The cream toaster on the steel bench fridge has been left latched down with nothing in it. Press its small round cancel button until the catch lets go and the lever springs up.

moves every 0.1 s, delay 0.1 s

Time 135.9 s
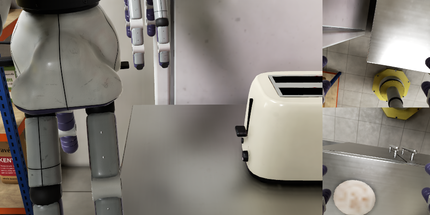C528 R474581348500600500484500599202t529383735i529616735m471616735r471384735e402545267 L486581489500600500516500401201t529617735i529383734m471383734r471617734e391500558

hold
Lt500488505i500507503m500507503r500493503
Lt500441516i500522509m500522509r500478509
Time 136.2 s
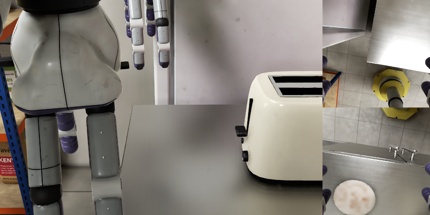C528 R474581348500600500484500599202t529383735i529616735m471616735r471384735e402545267 L486581489500600500516500401201t529616735i529383735m471383735r471617735e391500558

Lt500392510i500571516m500571516r500429516
Lt500362482i500586512m500586512r500414512
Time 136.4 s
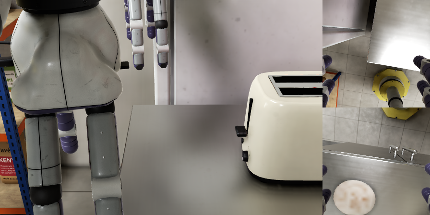C528 R474581348500600500484500599202t529383735i529616735m471616735r471384735e402545267 L486581489500600500516500401151t529576748i529398741m471398741r471602741e391500558

Lt500387463i500577502m500577502r500423502
Li500540498m500540498r500460498
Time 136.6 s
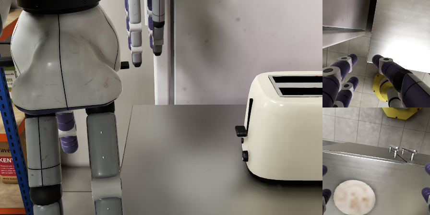C528 R474581348500600500484500599202t529383735i529616735m471616735r471384735e402545267 L486581489500600500517500401000t529480738i529458752m471459752r471541752e391500558

Lt500467479i500514499m500512499r500488499
Lt498471480i500528496m500502498r500498498
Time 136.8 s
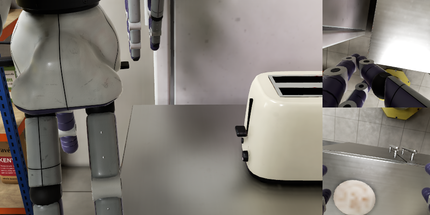C528 R474581348500600500484500599202t529383735i529616735m471616735r471384735e402545267 L486581489500600500517500401000t529468732i529451753m471483749r471517749e391500558

Lt490488491i500548480m500508486r500492486
Lt479513501i500542455m500507458r500493458
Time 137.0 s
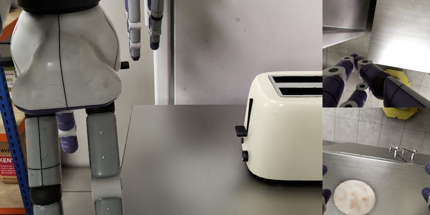C528 R474581348500600500484500599202t529383735i529616735m471616735r471384735e402545267 L486581489500600500516500401000t529466731i529450752m471486748r471514748e391500558

Lt475530504i500536430m500499436r500501436
Lt481530504i500528435m500496445r500506446
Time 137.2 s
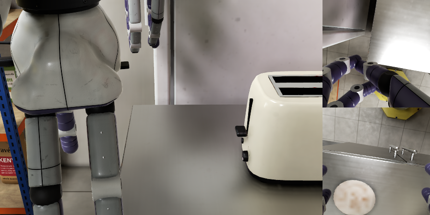C528 R474581348500600500484500599202t529383735i529616735m471616735r471384735e402545267 L486581489500600500516500401000t513472731i529463733m471490722r471510722e391500558

Lt494512501i500505459m500494471r500507467
Lt496507500i500494488m500496487r500504491
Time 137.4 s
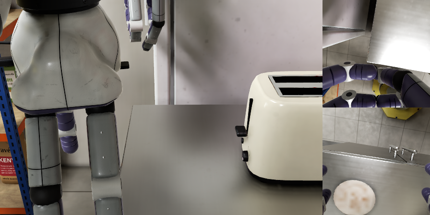C528 R474581348500600500484500599202t529383735i529616735m471616735r471384735e402545267 L486581489500600500516500401000t503495735i529487681m471487682r471514682e391500558

Li500497495m500496494r500503494
Lm500498495
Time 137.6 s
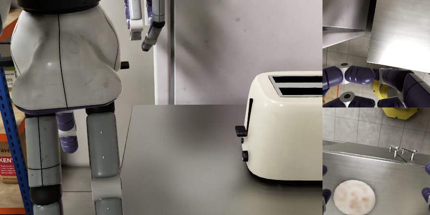C528 R474581348500600500484500599202t529383735i529616735m471616735r471384735e402545267 L486581489500600500516500401000t501497735i529483675m471484676r471517677e391500558

L500501496500501498500e502505504
L501503489500503496500t500501500r500500499e505512511
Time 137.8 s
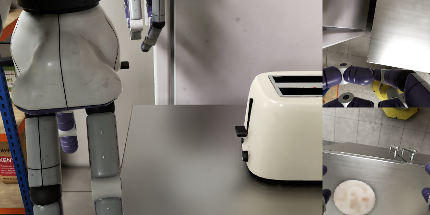C528 R474581348500600500484500599202t529383735i529616735m471616735r471384735e402545267 L486581489500600500516500401000t500499735i529483673m471483673r471518674e391500558

L502506480499505492500e504511511
L504508472499507489500e499505507
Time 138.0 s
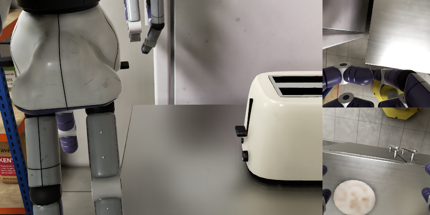C528 R474581348500600500484500599202t529383735i529616735m471616735r471384735e402545267 L487582486504600500514499401000t500500735i529483673m471483673r471518673e392502559

L504508466499509486500e496500502
L505510463500509485500e495498501
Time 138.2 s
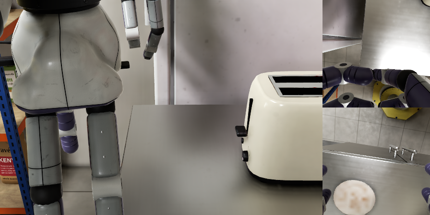C528 R474581348500600500484500599202t529383735i529616735m471616735r471384735e402545267 L488583480512599500509499400000t500500735i529483673m471483673r471518673e392503561

L506512462499510484500e495496499
L506513462499510483500e495496498
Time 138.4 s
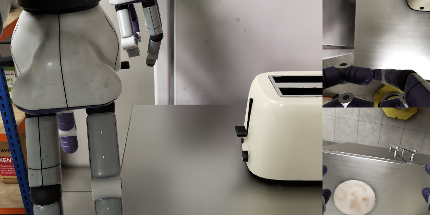C528 R474581348500600500484500599202t529383735i529616735m471616735r471384735e402545267 L490586472522598500502499400000t500500735i529483673m471483673r471518673e391502559

L507512463500510483500
L509513465500510483500e501497495
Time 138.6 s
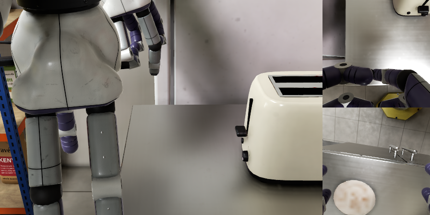C528 R474581348500600500484500599202t529383735i529616735m471616735r471384735e402545267 L492588464533595499495501400000t500500735i529483673m471483673r471518673e391500557

L511516464500510483500e511505499
L512517466501510483500e518509499
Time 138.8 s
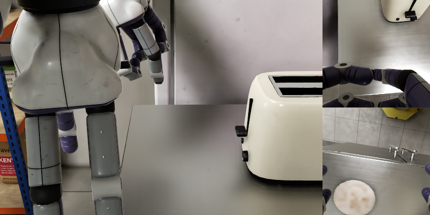C528 R474581348500600500484500599202t529383735i529616735m471616735r471384735e402545268 L494591457543590499489504401000t500500735i529483673m471483673r471518673e391498555

L514519467502510483500e525513498
L516519468502510483500e532517498
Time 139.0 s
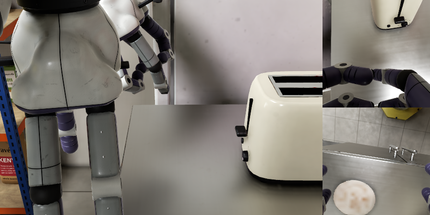C528 R474581348500600500484500599202t529383735i529616735m471616735r471384735e402545267 L498594450553585498483508402000t500500735i529483673m471483673r471518673e395498553

L518521471502509484500e538523499
L522523475503509484500e543528498
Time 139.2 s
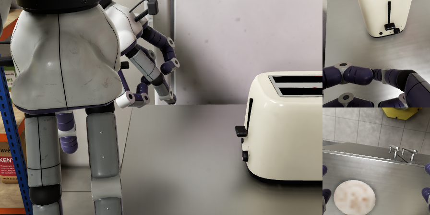C528 R474581348500600500484500599202t529383735i529616735m471616735r471384735e402545268 L502598443562578497478513403000t500500735i529483673m471483673r471518673e402501551

L523523480503508484500e543534500
L523522486503507485500e542539503
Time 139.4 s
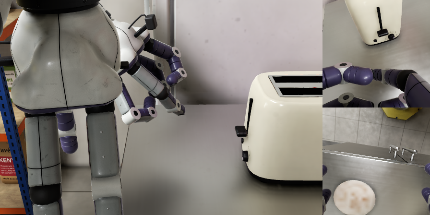C528 R474581348500600500484500599202t529383735i529616735m471616735r471384735e402545268 L507602438570572496475519405000t500500735i529483673m471483673r471518673e410505549

L519519491502506487500e537540507
L516515496502505490500e529537509
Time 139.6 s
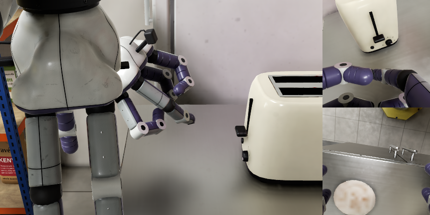C528 R474581348500600500484500599202t529383735i529616735m471616735r471384735e402545268 L511606436576565495473524407000t500500735i529483673m471483673r471518673e419512549

L511509499501503493500e518527508
hold
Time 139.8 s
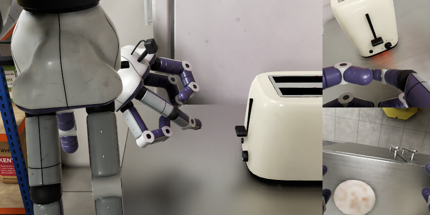C528 R474581348500600500484500599202t529383735i529616735m471616735r471384735e402544267 L515609435580560494472528408000t500500735i529483673m471483673r471518673e425519550

hold
hold
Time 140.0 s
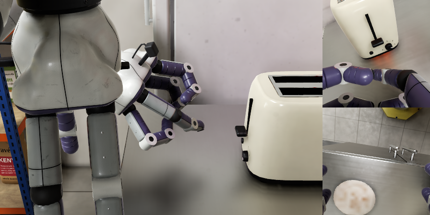C528 R474581348500600500484500599202t529383735i529616735m471616735r471384735e402545267 L515609435581559493472528408000t500500735i529483673m471483673r471518673e427522551

L502502500
L512511500500500499500e514521504
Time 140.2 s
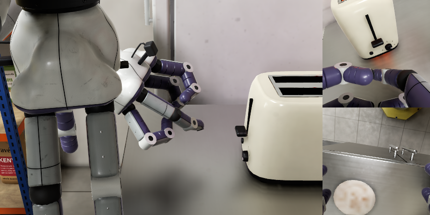C528 R474581348500600500484500599202t529383735i529616735m471616735r471384735e402545267 L515609435581559493472528408000t500500735i529483673m471483673r471518673e427522551

L524520500500501497500e525541508
L534525501499501496500e527546508
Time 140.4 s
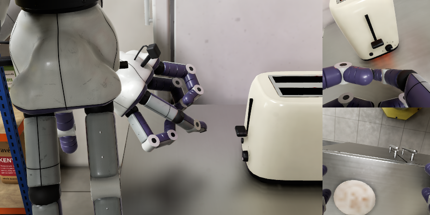C528 R474581348500600500484500599202t529383735i529616735m471616735r471384735e402545267 L518611435581558493472528408000t500500735i529483673m471483673r471518673e429525551

L538521501499501495500e520534503
L532512500499501495500
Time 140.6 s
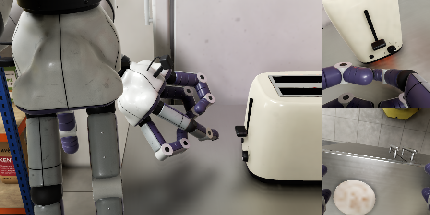C528 R474581348500600500484500599202t529383735i529616735m471616735r471384735e402545267 L526616435582556493472529408000t500500735i529483673m471483673r471518673e435534552

L523506500
L512502500
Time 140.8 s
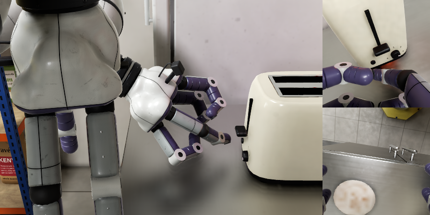C528 R474581348500600500484500599202t529383735i529616735m471616735r471384735e402545267 L532619435584554492473529408000t500500735i529483673m471483673r471518673e438538552

hold
L500499500
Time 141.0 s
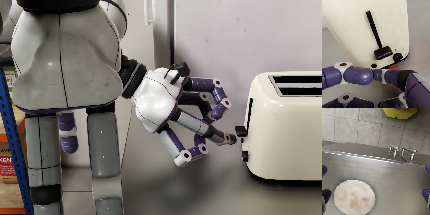C528 R474581348500600500484500599202t529383735i529616735m471616735r471384735e402545267 L534619435584554492473529408000t500500735i529483673m471483673r471518673e438539552

hold
hold
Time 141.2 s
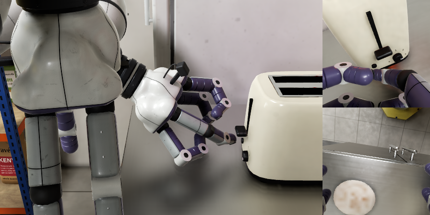C528 R474581348500600500484500599202t529383735i529616735m471616735r471384735e402545267 L534619435584553492473529408000t500500735i529483673m471483673r471518673e438539552

hold
L501500500
L503500500
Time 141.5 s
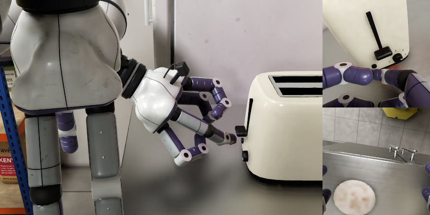C528 R474581348500600500484500599202t529383735i529616735m471616735r471384735e402545267 L534619435584553492473529408000t500500735i529483673m471483673r471518673e438539552

L504500499
L504500499
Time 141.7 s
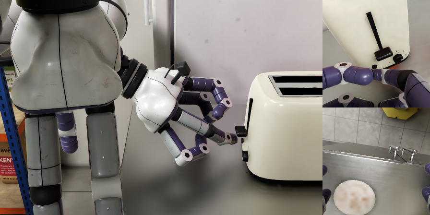C528 R474581348500600500484500599202t529383735i529616735m471616735r471384735e402545267 L535619435584553492473529408000t500500735i529483673m471483673r471518673e438539552

L504500500
L504500500
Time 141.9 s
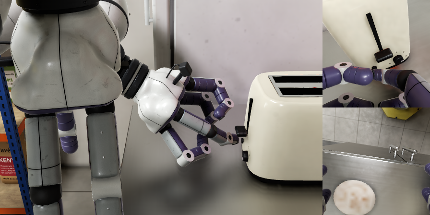C528 R474581348500600500484500599202t529383735i529616735m471616735r471384735e402545267 L535619435584553492473529408000t500500735i529483673m471483673r471518673e439539552

L504500500
L504500500
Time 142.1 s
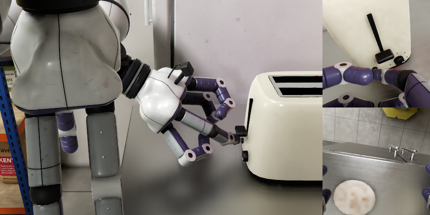C528 R474581348500600500484500599202t529383735i529616735m471616735r471384735e402545267 L536619435584553492473529408000t500500735i529483673m471483673r471518673e439539552

L504500500
L504500500
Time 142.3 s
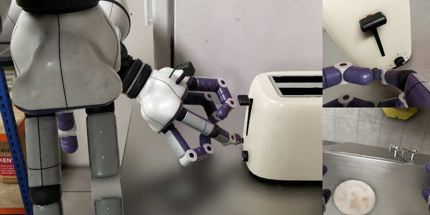C528 R474581348500600500484500599202t529383735i529616735m471616735r471384735e402545267 L537619435584553492472529408000t499500735i529483673m471483673r471518673e439539552

L500500500
Lt501500500
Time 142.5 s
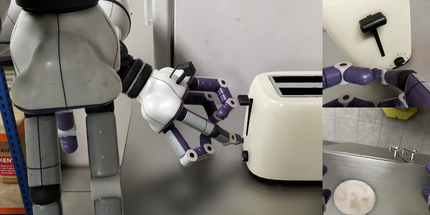C528 R474581348500600500484500599202t529383735i529616735m471616735r471384735e402545267 L537619435584553491472529408000t499500735i529483673m471483673r471518673e439539552

hold
hold
hold
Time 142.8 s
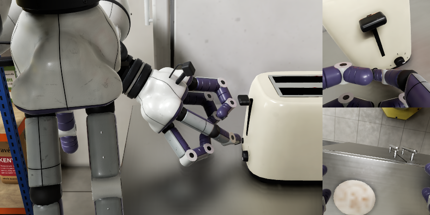C528 R474581348500600500484500599202t529383735i529616735m471616735r471384735e402545267 L537619435584553492473529408000t500500734i529483673m471483673r471518673e439539552

Lt501499500
L497500500
L487499500500500501500
L476496501500500503500
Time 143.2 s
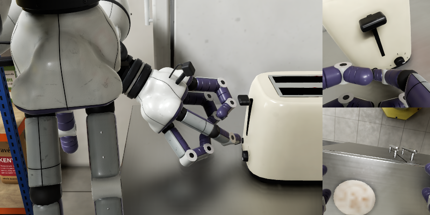C528 R474581348500600500484500599202t529383735i529616735m471616735r471384735e402545267 L536619435584553492472529408000t500500734i529483673m471483673r471518673e439539552

L464490501500500506500
L458483501501500508500
